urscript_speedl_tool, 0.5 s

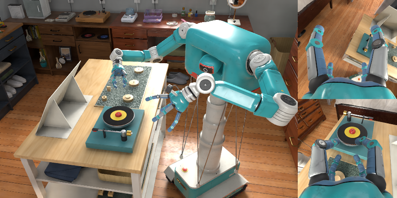R -197 849 1352, 14 44 -89, -75 63 19, 53, tips 0 -33 123, 33 0 123, 0 33 123, -33 0 123. L 21 653 810, -79 61 -7, -56 -69 46, 126, tips 0 73 123, 73 0 123, 0 -73 123, -73 0 123. Base. Camera 1026, -2 58 81, 100 3 0

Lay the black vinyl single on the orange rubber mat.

speedl(in_tool([-0.009, -0.032, -0.041, 0.00, -0.01, -0.01]), a=5) # right
rq_move(149) # right
set_thumb([0.000, 0.000, 0.000]) # right
set_index([0.000, 0.000, 0.000]) # right
set_middle([0.000, 0.000, 0.000]) # right
set_ring([0.000, 0.000, 0.000]) # right
speedl(in_tool([0.000, 0.000, 0.000, 0.00, 0.00, 0.00]), a=5) # left
rq_move(0) # left
set_thumb([0.000, 0.000, 0.000]) # left
set_index([0.000, 0.000, 0.000]) # left
set_middle([0.000, 0.000, 0.000]) # left
set_ring([0.000, 0.000, 0.000]) # left
set_base([0.000, 0.000, 0.000])
